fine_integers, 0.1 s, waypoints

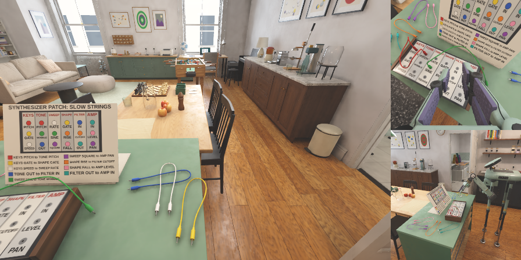R 474 444 250, 53 32 -78, 51 -86 -1, 24. Base. Head -1 31. Camera 245 -2 489, 86 -2 -51, -2 -100 0
47363,44392,25005,-27060,-7460,-9365,2430,0,0,0,-229,5410

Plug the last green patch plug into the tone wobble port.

52523,35369,23191,-26999,-9830,-7319,2430,-38,43,4,-230,5410
